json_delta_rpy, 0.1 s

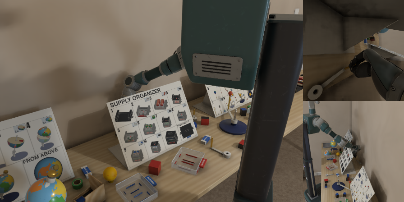R 541 -266 72, 41 -1 -91, -29 95 -14, 0, tips 17 47 122, 24 51 124, 6 49 124, -10 41 57, -22 41 52. Base. Camera -46 606 709, 38 -81 -44, -91 -42 -2

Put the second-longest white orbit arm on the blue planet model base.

{"arm": {"position": {"x": 0.1, "y": -0.4, "z": 2.3}, "ring": {"ring_x": 0.1, "ring_y": 0.9, "ring_z": -0.9}}}
